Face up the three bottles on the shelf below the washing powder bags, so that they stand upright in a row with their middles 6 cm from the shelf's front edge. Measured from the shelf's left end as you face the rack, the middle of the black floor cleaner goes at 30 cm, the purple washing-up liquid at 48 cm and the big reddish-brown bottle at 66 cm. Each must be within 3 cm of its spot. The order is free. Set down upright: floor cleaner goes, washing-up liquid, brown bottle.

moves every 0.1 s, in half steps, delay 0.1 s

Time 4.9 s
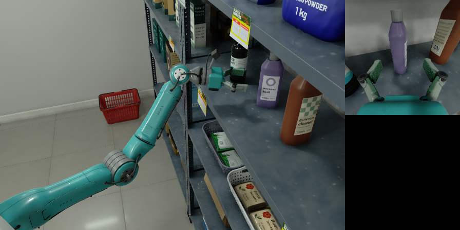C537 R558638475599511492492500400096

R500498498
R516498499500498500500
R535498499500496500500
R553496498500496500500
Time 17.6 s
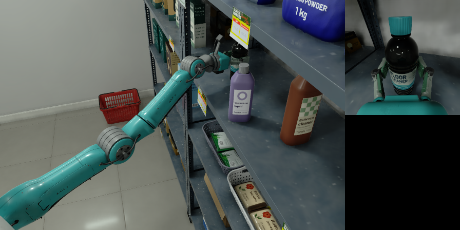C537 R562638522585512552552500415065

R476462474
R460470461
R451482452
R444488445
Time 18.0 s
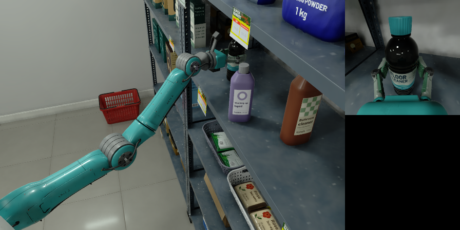C537 R556633516585512552552500415065

R440492442
R442492444
R453492454
R467492466
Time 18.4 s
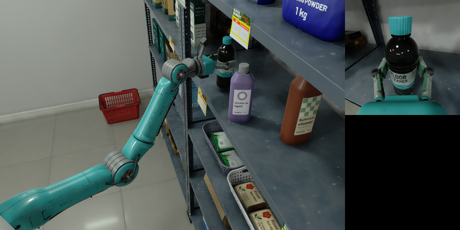C537 R544633504585512552552500415065

R480492483
hold
hold
R496492497
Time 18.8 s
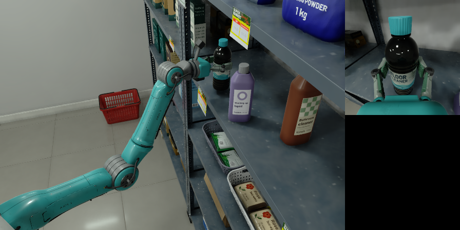C537 R541633501585512552552500415065

R496494497
R496504497
R497514495
R499518496
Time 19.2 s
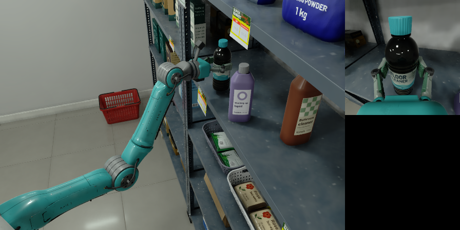C537 R541634501585512552552500415065

R498516498
R498512500
R498508498
hold
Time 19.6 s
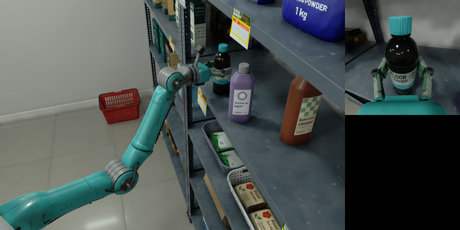C537 R541638501585512552552500415065

R498500498
hold
hold
R498502498500500500530
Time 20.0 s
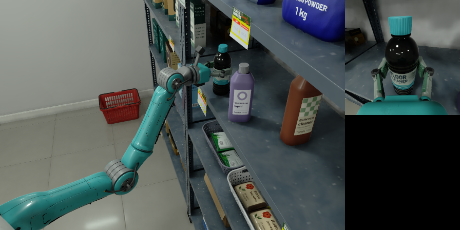C537 R541638501585512552552500415065

hold
hold
hold
hold
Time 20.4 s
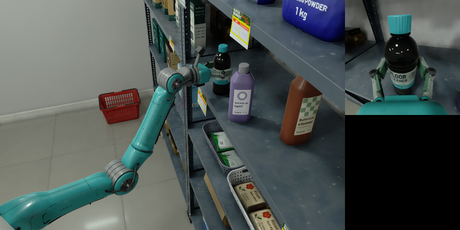C537 R541639501585512552552500415078

hold
hold
hold
R480496487
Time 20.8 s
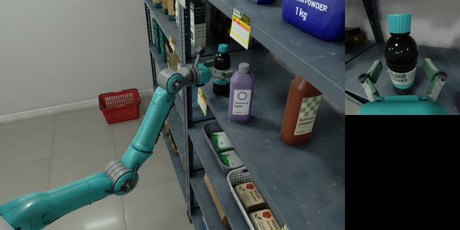C537 R541639501585512552552500415096

R460496473
R442494458
R434492445500502500500
R441490426500504500500
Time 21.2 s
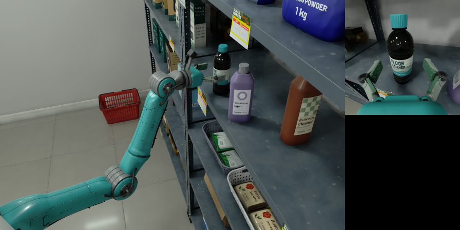C537 R532638494585511552552500415096

R457490412500506502500
R485488400500510502500
R510484396498512502500
R525484397497512504500
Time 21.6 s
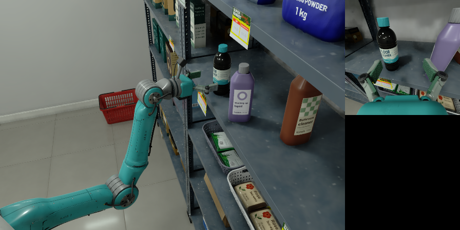C537 R525637475588512547547500412096

R530484398499512504500
R530484398500514502500
R530484399500514502500
R528486399500514502500
